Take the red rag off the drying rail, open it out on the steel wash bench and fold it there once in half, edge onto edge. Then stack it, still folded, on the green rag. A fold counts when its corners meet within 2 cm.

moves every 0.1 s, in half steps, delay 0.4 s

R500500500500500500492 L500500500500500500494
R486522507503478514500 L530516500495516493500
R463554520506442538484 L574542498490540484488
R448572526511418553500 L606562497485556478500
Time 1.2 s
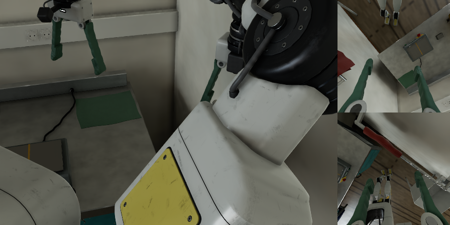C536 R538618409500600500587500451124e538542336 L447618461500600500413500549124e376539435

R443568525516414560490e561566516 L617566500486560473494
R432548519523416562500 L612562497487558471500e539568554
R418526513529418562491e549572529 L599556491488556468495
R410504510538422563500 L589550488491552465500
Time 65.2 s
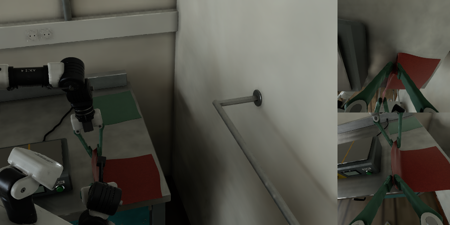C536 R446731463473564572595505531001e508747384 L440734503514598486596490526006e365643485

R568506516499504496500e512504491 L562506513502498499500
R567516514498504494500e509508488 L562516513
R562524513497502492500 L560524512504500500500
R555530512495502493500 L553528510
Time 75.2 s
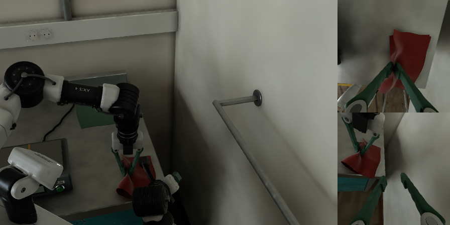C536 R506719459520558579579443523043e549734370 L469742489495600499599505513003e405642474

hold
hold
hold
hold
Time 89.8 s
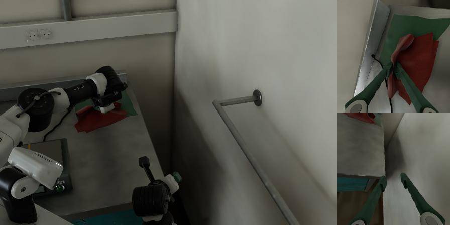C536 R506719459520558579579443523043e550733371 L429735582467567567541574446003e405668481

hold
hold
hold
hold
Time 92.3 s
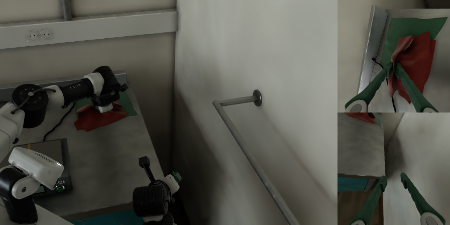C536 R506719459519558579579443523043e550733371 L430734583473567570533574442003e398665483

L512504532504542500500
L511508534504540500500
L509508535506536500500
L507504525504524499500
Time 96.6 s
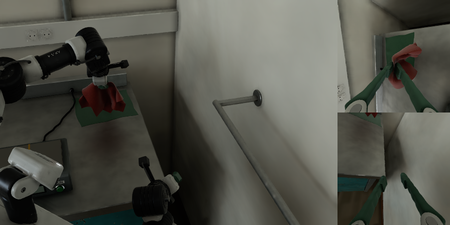C536 R506719459520558579579443523043e550733371 L441703571494580560509560421003e390642480

L526492425487492499500e520464467
L524494427489494498500e513466472
L525496429489496498500e508472476
L523498430490496497500e508476480
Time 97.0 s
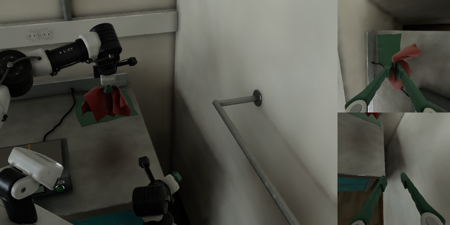C536 R506719459520558579579443522043e550733371 L447697555490585551517552417003e399631472

L521498435491496499500e507478478
L513500459
hold
L500502500497500499500
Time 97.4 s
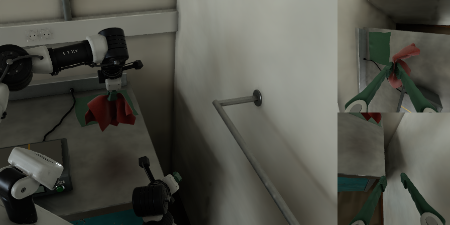C536 R506719459520558579579443523043e550733371 L453695539489589544523545414003e402623466

hold
hold
hold
hold
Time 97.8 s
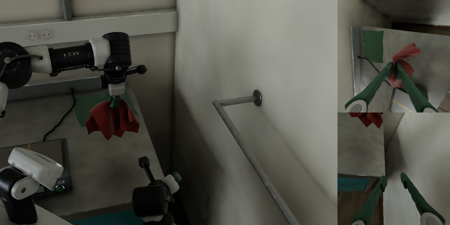C536 R506719459520558579579443523043e550733371 L457695528489591540524541412003e403620463

hold
hold
hold
hold
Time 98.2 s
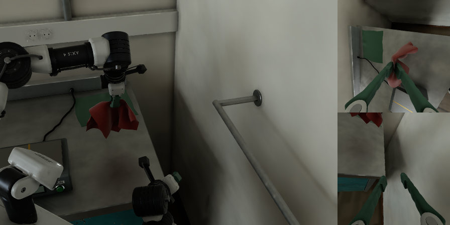C536 R506719459520558579579443523043e550733371 L457695528489591539525540412003e403621463

hold
hold
hold
hold
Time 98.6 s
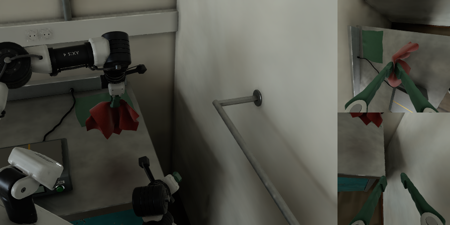C536 R506719459520558579579443523043e550733371 L457695528489592539525540412003e403621463

hold
hold
hold
hold
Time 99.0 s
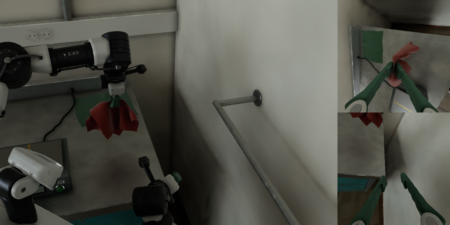C536 R506719459520558579579443523043e550733371 L457695528489592539525540412003e403621463

hold
hold
hold
hold
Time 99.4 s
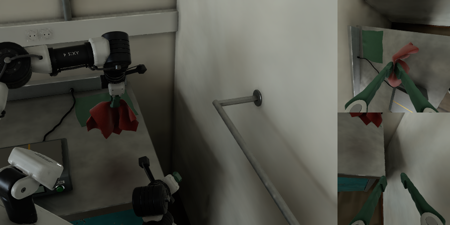C536 R506719459520558579579443523043e550733371 L457695528489592539525540412003e403621463

hold
hold
hold
hold
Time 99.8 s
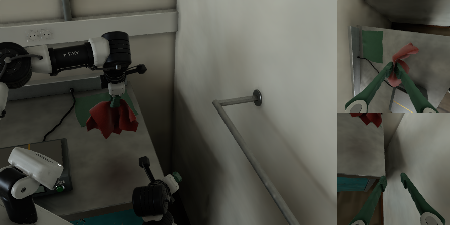C536 R506719459520558579579443523043e550733371 L457695528489592539525540412003e403621463

hold
hold
hold
R483518513509486488503 L512490485500512500500e492482490
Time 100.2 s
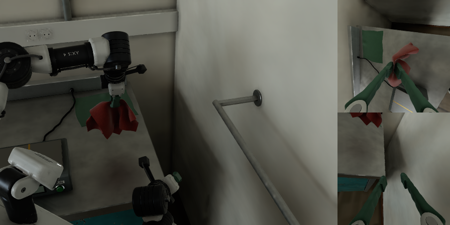C536 R506719459520558579579443523043e550733371 L457695528489592539525540412003e403621463

R468534523520472478500 L522480468500522500500e486464480
R466534523526470473500 L525474459500526500500e482464479
R471522519526474473500 L524476461500524500500
R481514511517482483500e539476477 L515488477500516500500
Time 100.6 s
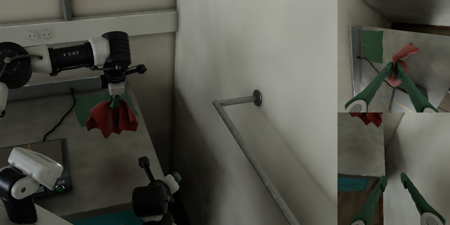C536 R506719459520558579579443523043e550733371 L457695528489592539525540412003e403621463

Re522474502
R494502500502498499500e507484512
Re506476523
Re505474526
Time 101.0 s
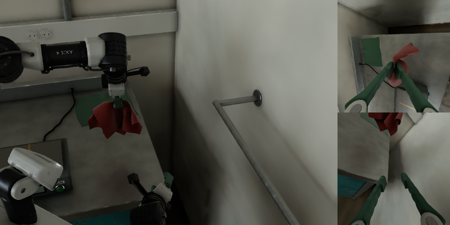C536 R500725464513542590562426526046e554737360 L462690521496591541509541409003e400614459

Re503476526
Re506468534 L500500500
R502500499e508456546
Re506462538
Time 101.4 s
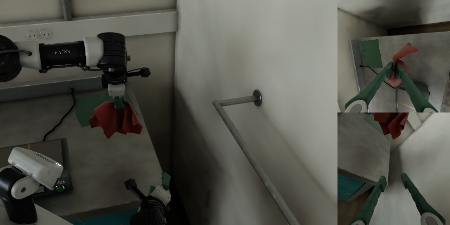C536 R498726464511538592559424525046e557732362 L462690520497591541506541409003e399613459

R501500502e504466533
Re504462533
Re502462533
R500500504501500497503e505456532 L501498497500502500500
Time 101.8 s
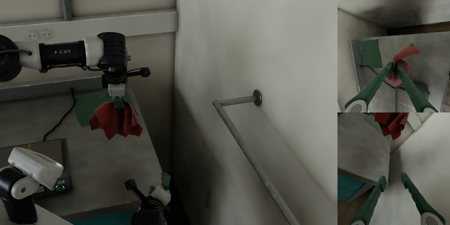C536 R498726464510538592560424525046e558727367 L462690520497591540507541409003e399613459

R498500505507498491500e513442536 L505494490500506500500
R494498507512494487500e498496505 L510492486500508500500
R498500505512496485500e480564475 L511490483500510500500
R498500505512496485500e481570465 L510492481500512500500
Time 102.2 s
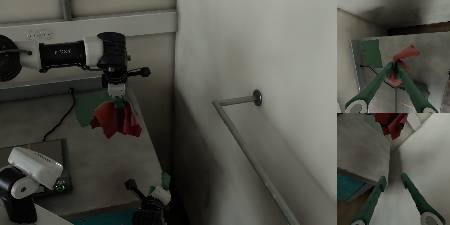C536 R498726464510538592559424525046e558721373 L462690520497591541507541409003e399613459

R496492506520496480500e481562465 L513488478500514500500
R494482507529496470503e474568458 L519484472498518501500
R495472504534498466500e469572452 L522480466497522499500e489492498
R496464500536500465504e471566449 L521482465499522498500e484498504
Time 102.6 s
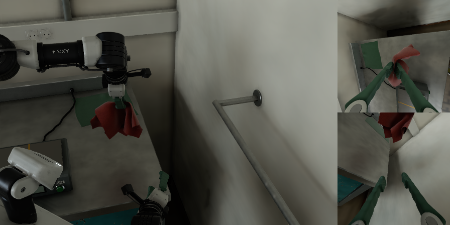C536 R497726465510532594553418522049e557721374 L464689518499591541503541409003e398612458

R497460497537502463500e471560451 L520486467500522500500e489498506
R497458497537504463500e472552453 L521486471500520500500e492498503
R499462496536506463500e475544454 L521488471500520500500e494498502
R498468494533506462500e480532463 L519488470498518501500e494498502
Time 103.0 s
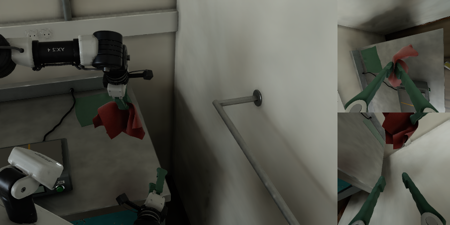C536 R497723466512514598537408509052e552735366 L467685513503592540491540409003e396610457

R499478496530508461500 L516488473498518501500e494500502
R499488498528508460503 L516490475500518500500e494500502
R501496502527508458500 L517492477500516500500e496500501
R503502501525508457504 L517490477500514500500
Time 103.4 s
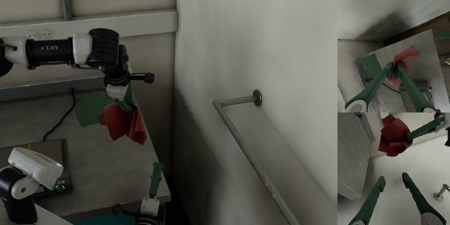C536 R496714466514482597508402481053e546746356 L472682505511591539476541412003e394609458

R503508501522506456500 L515490477500514500500
R500512500522506456500 L514490476500514500500
R500516500522504456500 L513492478497516499500
R501518502522504456500 L513492478497514499500e498504505
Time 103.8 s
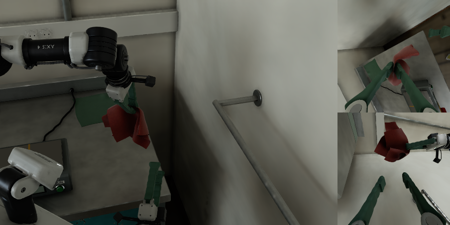C536 R496711465512461591481409463053e546747353 L475680500515591538465540415003e393609458

R503520501520502456500 L512492481500514500500
R500522500520502456503e519476512 L514494480500514500500
R502514499514502469500 L509494484500510500500
R501506502505500485500
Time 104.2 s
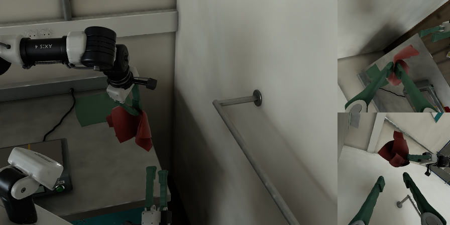C536 R496713465498442581448431449057e549745353 L479677494520592535455540420003e392608457

hold
R500500500 L500500500
hold
hold
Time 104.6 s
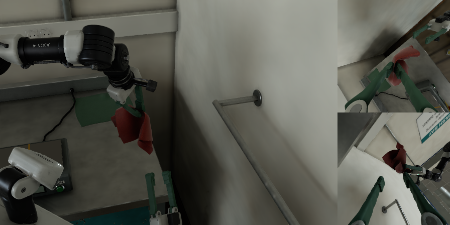C536 R497717466481434573431457442060e553741355 L482676490523591533448540424003e392608457

hold
hold
hold
hold
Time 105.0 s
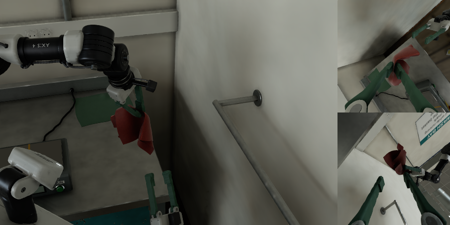C536 R496717466479434573430458442060e553740355 L482676490523592533448540425003e392608457

hold
hold
hold
hold
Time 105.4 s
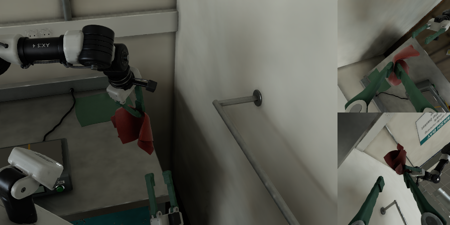C536 R496717466479434573430458442060e553740355 L482676490523592533448540425003e392608457

hold
hold
hold
R490478514504496499496
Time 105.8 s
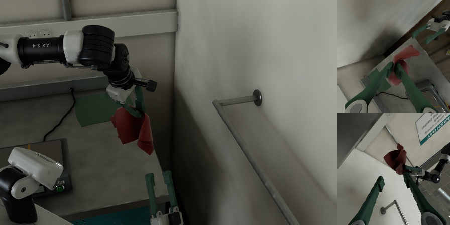C536 R496717466480434573430458442060e553740355 L482676490523592533448540425003e392608457

R481458530509494497494
R479452535509492495500
R481460530507494495500
R486464526505496496500
R486466524503496497496 L500500500
R486466524
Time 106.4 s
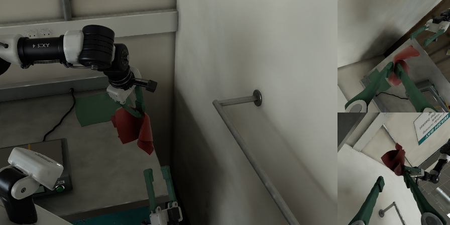C536 R495714468478433571431459440060e553739359 L482676490523592533448540425003e392608457

R487470524502498499500
R492484514
hold
R502500499
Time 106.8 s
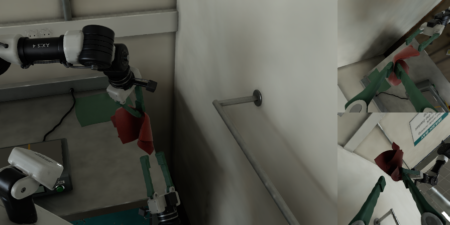C536 R491705474473430566432465435052e552736365 L482676490523592533448540425003e392608457

hold
R500500500
hold
hold
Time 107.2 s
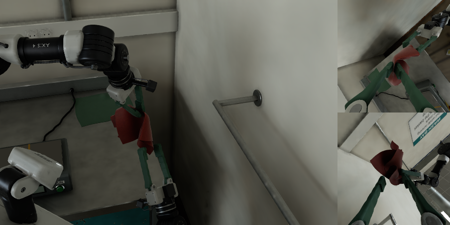C536 R489701478472429565433466434050e551735368 L481676490523592533448540425003e392608457

hold
hold
hold
hold
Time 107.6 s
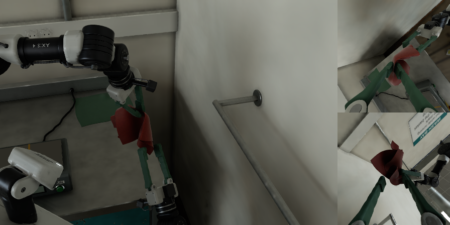C536 R489700478472430565433466434050e551735368 L481676490523592533448540425003e392608457

hold
hold
R500496506
R499492513500500500483
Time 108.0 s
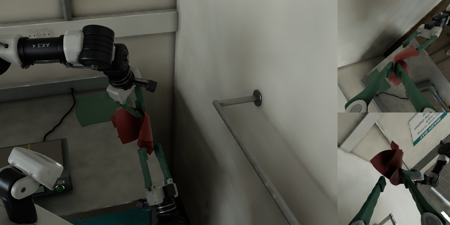C536 R489700478472430565433466434050e551735368 L482676490523592533448540425003e392608457

R500492511
hold
hold
hold
hold
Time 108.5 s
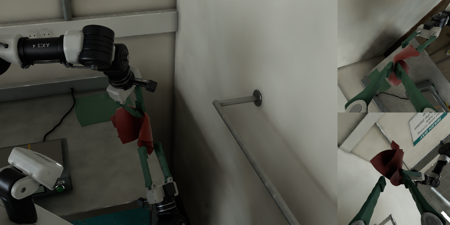C536 R489700479472429565433466434050e550734369 L482676490523592533448540425003e392608457

R498500501500500500483
hold
hold
hold
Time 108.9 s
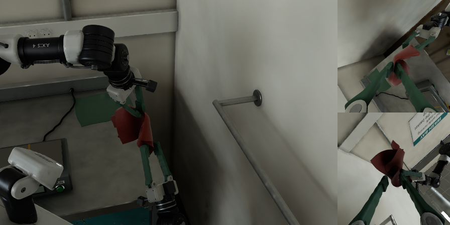C536 R489699480472430565433466434033e550734369 L482676490523592533448540425003e392608457

R500500500500500500492
R500500500500500500483
hold
hold
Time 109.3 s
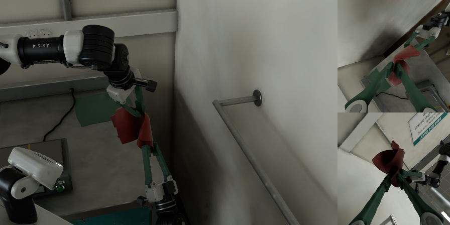C536 R489699480472430565433466434016e550734370 L482676490523592533448540425003e392608457

hold
hold
R500498500499498503500
R502486499489492510500e514488497 L501498508502502499500
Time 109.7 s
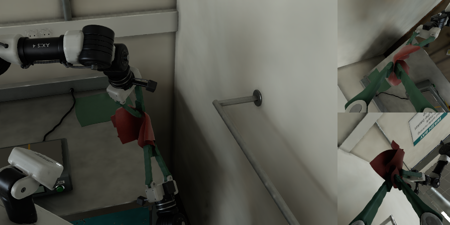C536 R489699480472430565433466434002e550734370 L482676490523592533448540425003e392608457

R501474497480486520500e524480491 L501498515503506497500
R501468497475484526500e527480488 L500496517505508496500
R501466497476484528500 L500496517505508496500
R501466497476484528500 L500498517505506496500
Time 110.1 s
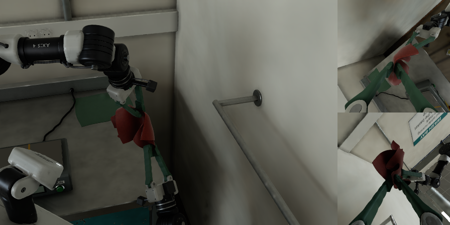C536 R489699480472430565433466434001e550734369 L482676490523592533448540425003e392608457

R502468499475484526500 L501498519505506496500
R503468501478486527500 L501498519505506496500
R503468503479488529500 L501500519503506497500
R503470508478492532500 L501504519503506497500
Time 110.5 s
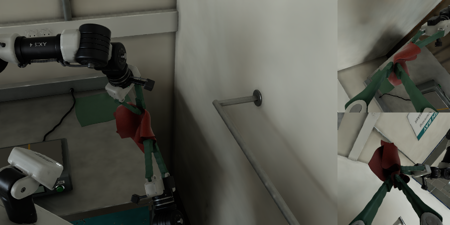C536 R489693479476436573449444435002e555730367 L482675493527590535445544428003e389609459

R503472509478494534500e499492513 L501504521505508496500
R503472509478496534500 L501504521505508496500
R503472509478498534500 L501504521505506496500
R503472509478498534500 L503504520505506496500
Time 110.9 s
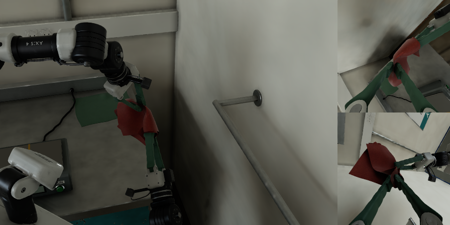C536 R490686480481445581470425442001e559728366 L482675497530588536444547432003e386610461

R503474509481496530500 L501504519503506497500
R502482506488498519500
hold
hold
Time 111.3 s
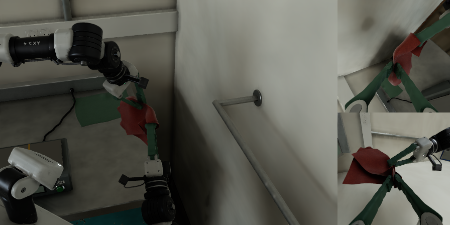C536 R491680481489454588490412453002e557727369 L482676501534586537442550436003e383612464

hold
hold
hold
hold
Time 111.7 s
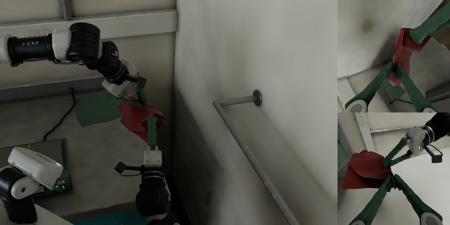C536 R491676483495463593507407463001e556726372 L482677504537585537441552439003e381613465

hold
hold
R501500502 L499498503502502499511
R502498506 L496496506501504497525
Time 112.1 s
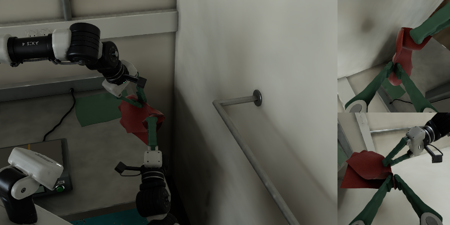C536 R491676483495463593506407463002e556726372 L482677504537585537441553439003e381613465

R503498508498502501500 L493494505500504496500
R503498508 L489496506500502494530e476514517
R503496508498502501500 L484496508497496491500e468520523
R504496511496504501500 L475498513493488486507e457520522
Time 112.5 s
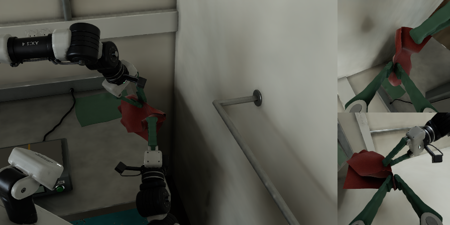C536 R491676483495463593506407463001e556726372 L482676504537585538440553440003e381613465

R504496516496504500500 L465500515486480480500e443522523
R504494516496504500500 L458500518482472475503e431530526
R506492517496506500500e495486517 L454500519479468472500e427548533
R507494519494506502500 L452502520476466470503e425556534
